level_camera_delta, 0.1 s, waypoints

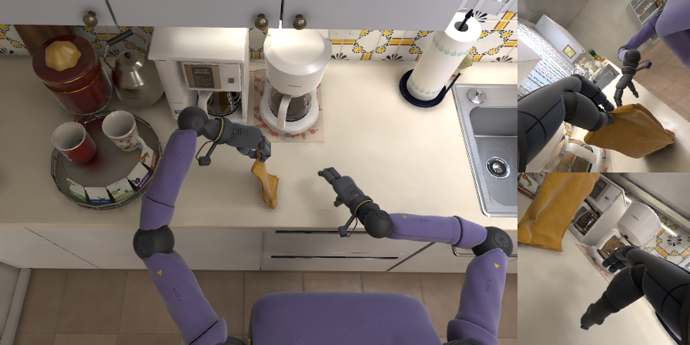R 224 1051 439, -21 88 42, -40 -47 79, 83, tips 17 -11 104, 26 92 106, 7 92 106. L 15 885 460, 36 93 0, -93 36 1, 0, tips 16 -31 106, 26 -44 107, 7 -44 107. Camera 1114, 1 91 42, 100 -1 0

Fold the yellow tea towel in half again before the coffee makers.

R500500500500499500500t500499499i500500500m500499500 L506491518500500500500t505466482i500521486m500513493
